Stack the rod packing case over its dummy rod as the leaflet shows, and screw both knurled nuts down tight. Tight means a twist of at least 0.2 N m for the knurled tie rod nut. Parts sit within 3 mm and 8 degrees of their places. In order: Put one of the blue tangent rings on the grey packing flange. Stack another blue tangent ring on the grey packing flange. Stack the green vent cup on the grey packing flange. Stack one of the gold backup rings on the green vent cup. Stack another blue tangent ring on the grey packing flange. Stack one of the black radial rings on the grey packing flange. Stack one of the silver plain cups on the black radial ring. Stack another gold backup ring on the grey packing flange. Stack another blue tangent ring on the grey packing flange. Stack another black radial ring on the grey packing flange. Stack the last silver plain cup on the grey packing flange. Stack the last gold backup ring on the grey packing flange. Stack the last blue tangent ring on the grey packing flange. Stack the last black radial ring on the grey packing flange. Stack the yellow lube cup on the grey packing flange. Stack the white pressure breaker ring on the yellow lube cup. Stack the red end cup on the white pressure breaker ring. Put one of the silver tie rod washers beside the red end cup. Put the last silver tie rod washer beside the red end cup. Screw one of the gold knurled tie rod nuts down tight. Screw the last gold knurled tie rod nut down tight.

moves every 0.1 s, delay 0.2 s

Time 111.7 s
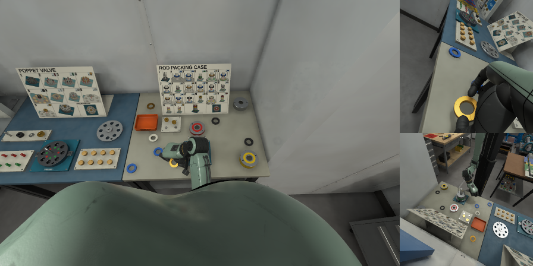C558 R468703335499600499409500542027t522524629i522588631m508553580r487551571e507668245 E534558

R521448515498518501500
R525453518498518502500t500515495i502485494m500501498r500501498
R531461521498518502500
R533473523498517501500t500516495i502483494
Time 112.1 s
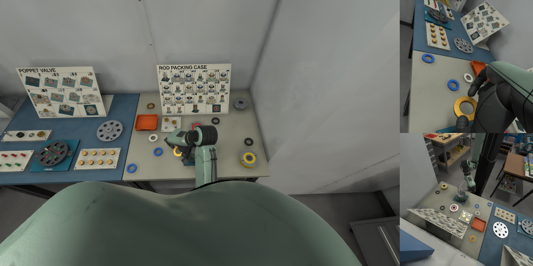C558 R477680341496600497424499564027t522524629i522588631m508553578r487551570e507667255 E534558

R533489523498515501500
R527503519498512501500
R518511513499508500500
R509513507500504500500
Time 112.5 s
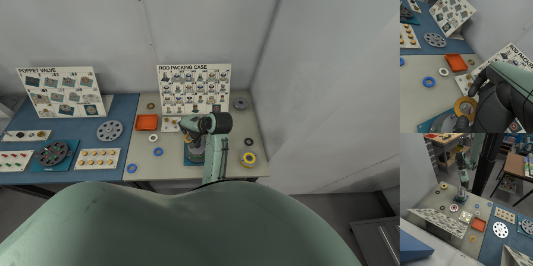C558 R491672351492600495442499581028t522524629i522588631m508554577r487552568e509666263 E534558

R503510503
R501506501501501499500
R500502500
hold
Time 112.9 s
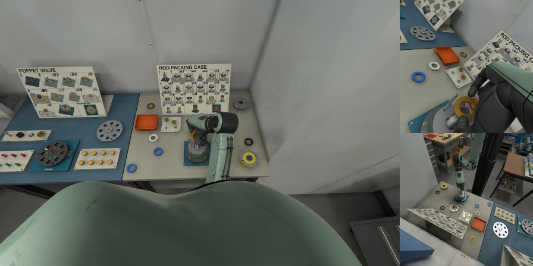C558 R494676354491599495446499584028t522524630i522588631m508554577r487552568e510666261 E534558

hold
R500505501499500502500
R500509502498500504500
R503508503497500506500
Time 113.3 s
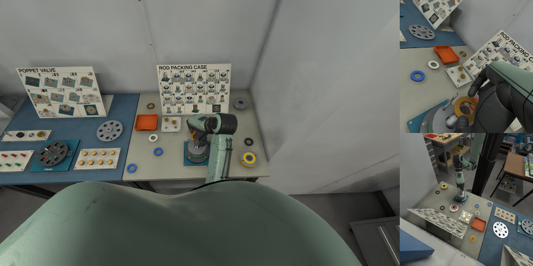C558 R494677354492600496447499585028t522524630i522588631m508554577r487552568e509666261 E534558

R506504504496500507500
R506503503494500510500
R504504503492500513500
R504505502490500516500
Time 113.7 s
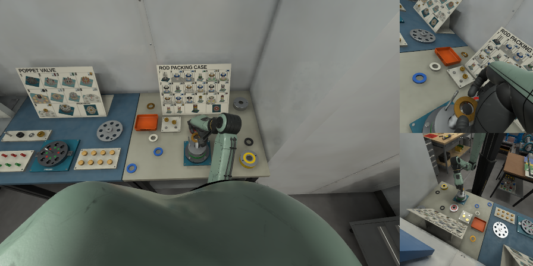C558 R495680355483598491447499585028t522524630i522588631m508554577r487552568e511666262 E534558

R503506501490500516500
R501506501494500510500
R499506499
R499505499
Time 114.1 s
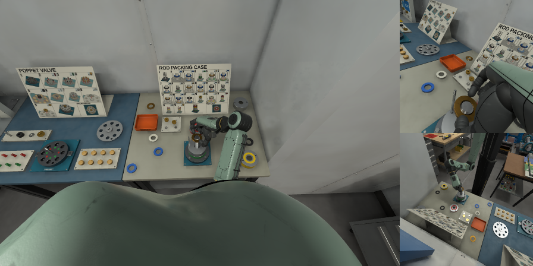C558 R495682355461589477447498585028t523524630i522588631m508554577r487552568e515665268 E534558

hold
hold
hold
R500506500
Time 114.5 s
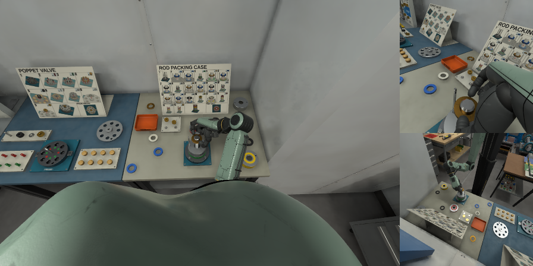C558 R495683355460589477447498585028t522524630i522588631m508554577r487552568e514665267 E534558

R500513500499500501500
R501522500497500504500
R501529500496500507500
R501529500494500509500
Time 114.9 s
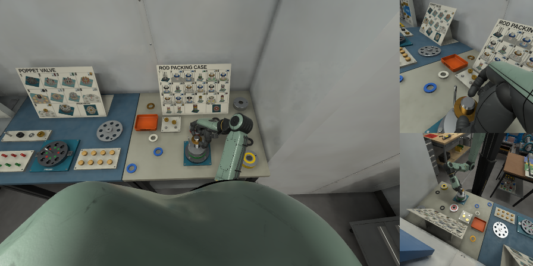C558 R495686355459588476447499585028t522524630i522588631m508554577r487552568e514665267 E534558

R502524501494500510500
R502515501496501508500
R501508500498501504500
R500503500499500501500
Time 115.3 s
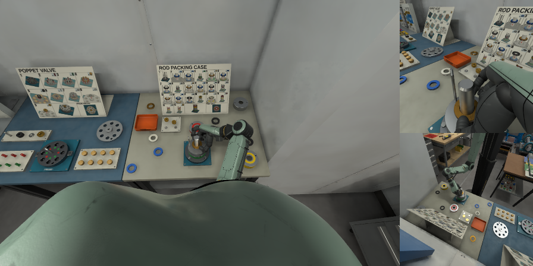C558 R495698354448580468447499585028t522524630i522588631m508554577r487552568e516664268 E534558

hold
hold
Rt500512497i502487495m500500499r500500499
Rt500504499i501495499
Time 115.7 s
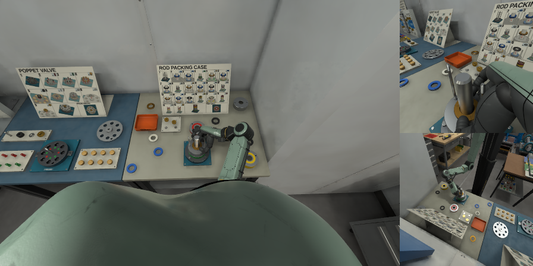C558 R495700355445577467447499585028t522524630i522588631m508554577r487552568e517664269 E534558

Rt500499500i500501500m500500501r500500501
Rm500500501r500500501
Rt500499500i500502500
Rt500497501i500503500m500499503r500499502
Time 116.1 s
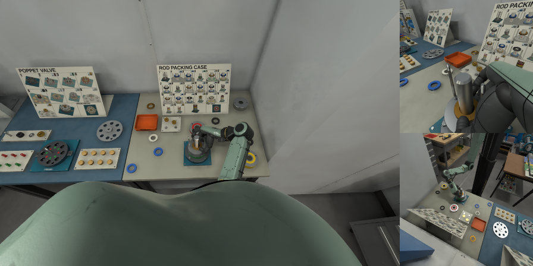C558 R495700354445577467447499585028t521524630i522588631m508554577r487552568e516664269 E534558

Rt498495506i499505505m500499506r500498506
Rt497492512i497507511m500499509r500497508
Rt498495510i498507511m500500507r500498507
Rt501496507m500500506r500499505
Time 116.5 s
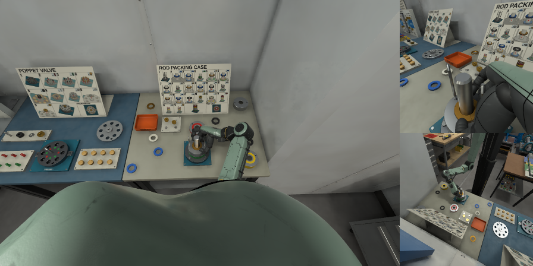C558 R495700354445577467447499585034t520520634i521593635m508553582r487550573e516664269 E534558

Rt499497503i499503503
hold
Rt494496501m500500501r500500501
R498504498t495496500i499503501
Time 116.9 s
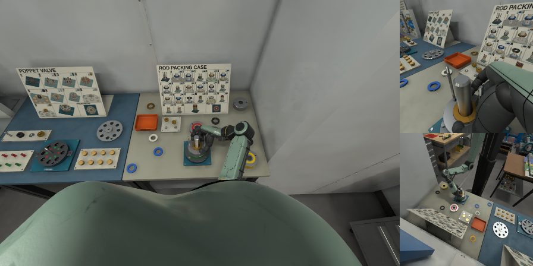C558 R495699355445577467447498585037t521519642i520597644m508553589r487548579e517664270 E534558

R498503498t496495499
R498499498501500497500i499503501
R498493498503500494500t496495499
R498482499505500492500t499498500
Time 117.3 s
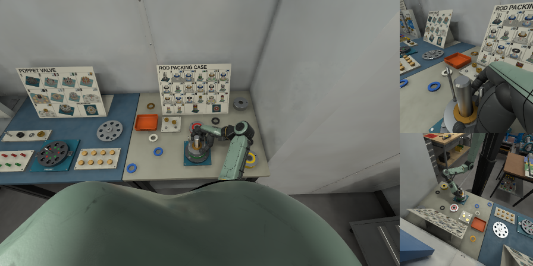C558 R495698355446577467447499585039t519517641i519597644m508553589r487548580e517664270 E534558

R498471500506500491500t502500501i500499499
R495462499506500491500t503500502
R489459499505499492500t503502498i501498497
R479465500504499493500t502505492i502495492
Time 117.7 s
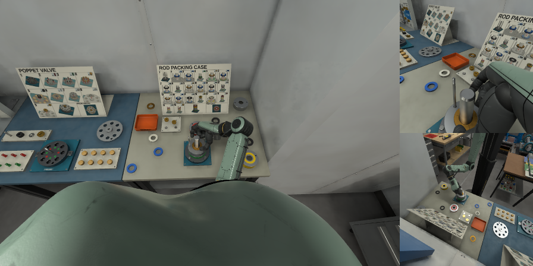C558 R495687355458587475448499585043t519514642i519599644m508553590r487548580e514665267 E534558

R469475501503500494500t501504499i501497500
R458491500503500494500t500509499i501491499m500500497r500500497
R451506500505500492500t500501498i500499498m499500500r499500500
R450520500506500491500t500505497i500495497m500500499r500500499
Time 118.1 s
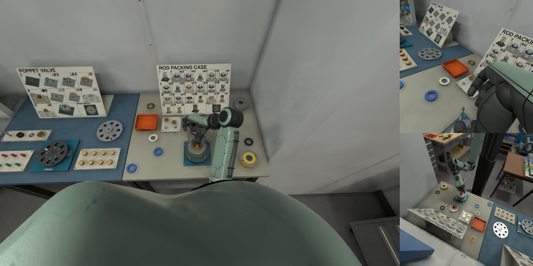C558 R482676355468592480447500585034t520520639i520593642m508553589r487548579e510665267 E534558

R454530500506500491500t501507497i501493497m500500497r500501497
R458538500506500491500t500497499i500503498m500500501r500500501
R462543500506500491500t500498500i500503500m500500501r500500501
R463545500506500492500t500500499i500500499m500500499r500500499
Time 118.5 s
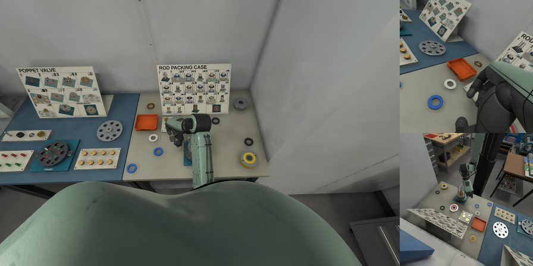C558 R464686355480597487447500585025t521526636i521586638m508553587r487549577e506666262 E534558

R464544500507500492500t500497499i500502499m500500501r500500501
R467541500506500492500
R471535500505500493500
R479525501504500495500
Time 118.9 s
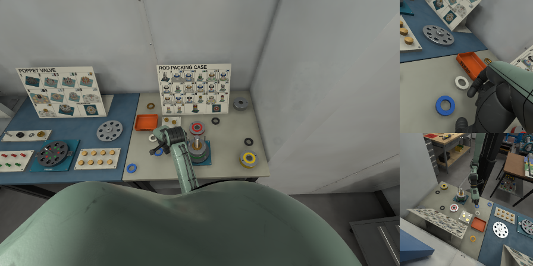C558 R447707356495600496447501585032t521521635i521592636m508552589r486548579e501667257 E534558

R487516501503500498500
R495508500
R499503499501500500500
hold
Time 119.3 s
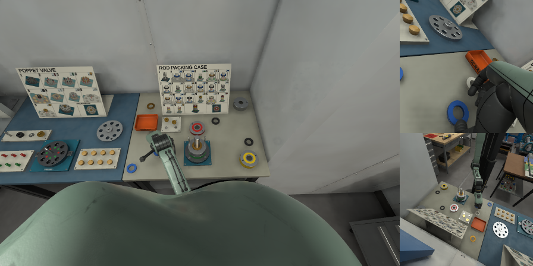C558 R441715356500600499447501585034t521519634i521593636m508552589r486548579e500667257 E534558

hold
R500507500
R500513499
R500516499
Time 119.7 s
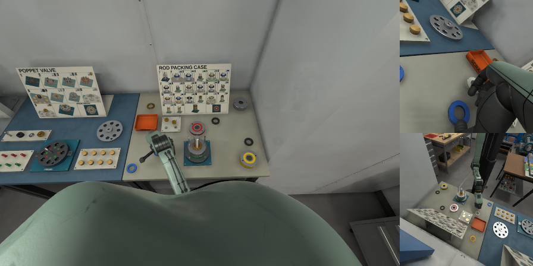C558 R440716356500600500447500585034t521519634i521593636m508552589r486548579e500667257 E534558

R500515499
R500511500
R500508500
hold
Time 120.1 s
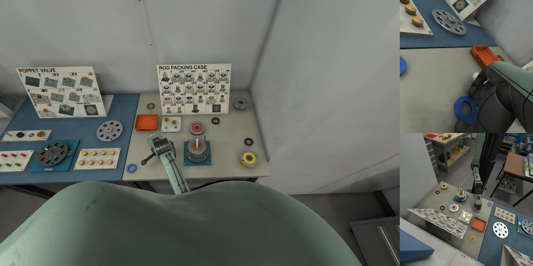C558 R440722356500600500447500585034t521519634i521593636m508552589r486548579e500667256 E534558

Rt500502497i500499497
R500505500t501505495i501496495
hold
Rt501504498i501496498
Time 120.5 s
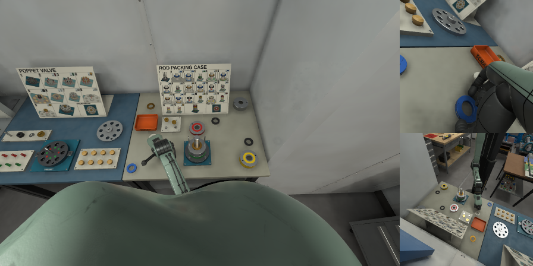C558 R440723356500600500447500585033t521520632i521592634m508552589r486548579e500667256 E534558

Rt500500502i500498500
Rt500506501i501492499m500500497r500500497
Rt501513499i502487497m500500496r500500496
Rt501515498i502486496
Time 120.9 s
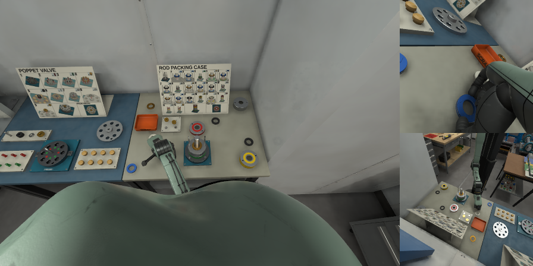C558 R440723356500600500447500585028t521523631i522589631m508552589r486548579e500667256 E534558

R500500500t502516494i503485494m500500496r500500497
R500497500t502516493m500500496r500500497
R500493500r500500497
R500488500i502485494m501500496r500501497
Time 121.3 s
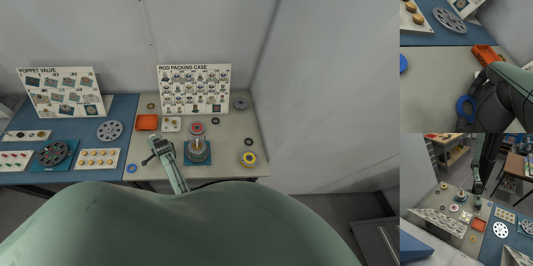C558 R440723356500600500447500585027t522524631i522588631m508553584r486548575e500667256 E534558

R500485500r500501497
R500484500m500500496r500501497
R500485500
R500491500m500501497r500501498
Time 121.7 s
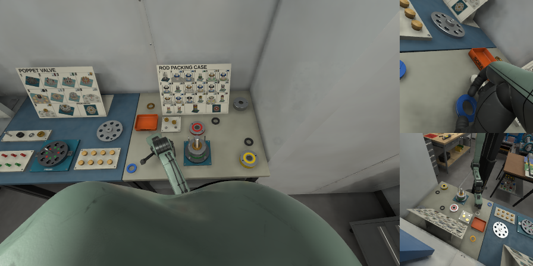C558 R440717356500600500447500585027t522524630i522588631m508553579r486550570e500667256 E534558

hold
hold
R504494499500500499500r500501499
R509487499501500499500
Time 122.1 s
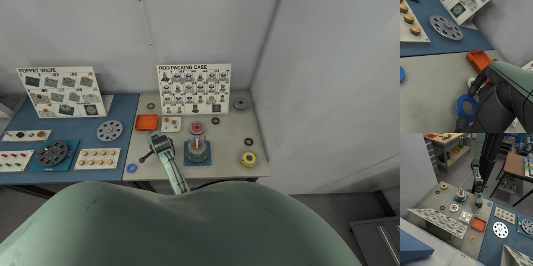C558 R440714356500600500447500585028t522524630i522588631m508554576r486550568e500667256 E534558

R516478499502500498500
R522469498502500496500
R528460499503500495500
R533455500503500494500
